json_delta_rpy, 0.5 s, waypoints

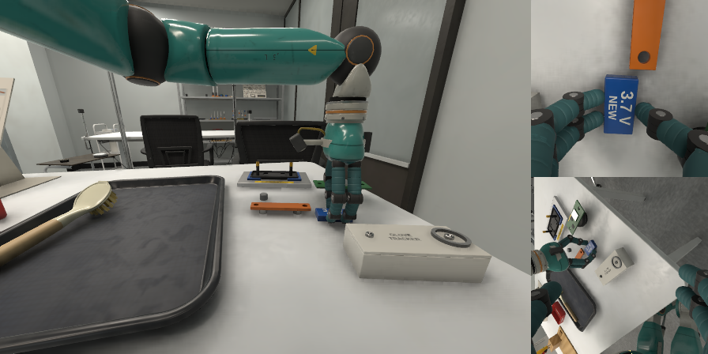R 436 -257 960, 23 60 -77, -27 -72 -64, 109, tips 0 -64 145, 12 63 146, -12 62 147. L 513 41 769, 0 0 -100, 95 32 0, 28, tips 0 23 146, 12 -22 147, -12 -22 147. Base. Head 22 17. Camera 178 36 923, 88 36 -29, 38 -92 0

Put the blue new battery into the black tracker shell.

{"right": {"position": {"x": -0.1, "y": -0.1, "z": 0.2}, "thumb": {"thumb_x": 0.0, "thumb_y": 0.2, "thumb_z": 0.0}, "index": {"index_x": 0.0, "index_y": -0.1, "index_z": 0.4}, "middle": {"middle_x": 0.0, "middle_y": -0.6, "middle_z": -0.1}}, "left": {"position": {"x": 0.0, "y": 0.0, "z": -0.4}, "grip": 0.09, "thumb": {"thumb_x": 0.0, "thumb_y": -9.6, "thumb_z": -2.7}, "index": {"index_x": 0.0, "index_y": 8.4, "index_z": -2.8}, "middle": {"middle_x": 0.0, "middle_y": 6.7, "middle_z": -2.0}}, "head": {"pan": 0.2, "tilt": -0.1}}
